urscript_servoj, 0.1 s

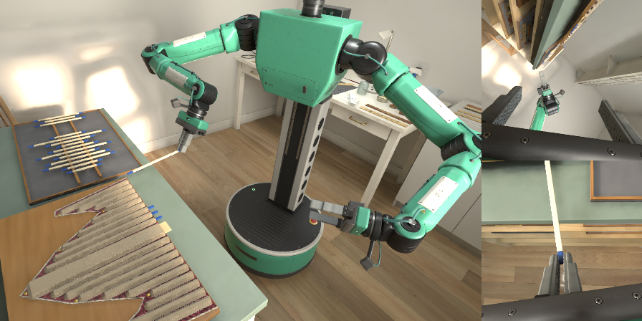R joints 65 46 -85 124 38 -86 84, 541 -173 78, 50 -5 -87, -9 -100 0, 7. L joints 24 65 -40 88 -21 60 -158, 566 337 127, 26 -96 -8, 57 8 82, 110. Torso joints 655. Base. Camera 1116 455 628, -69 -45 -57, -59 80 8
servoj([1.1361, 0.7956, -1.4809, 2.1655, 0.6719, -1.4990, 1.4715]) # right
rq_move(239) # right
servoj([0.4207, 1.1380, -0.6929, 1.5434, -0.3626, 1.0535, -2.7568]) # left
rq_move(0) # left
set_torso([0.655])
set_base([0.000, 0.000, 0.0000])

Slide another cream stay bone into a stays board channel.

servoj([1.1145, 0.7783, -1.4898, 2.1453, 0.6441, -1.4872, 1.4780]) # right
rq_move(255) # right
servoj([0.4202, 1.1384, -0.6926, 1.5445, -0.3624, 1.0529, -2.7569]) # left
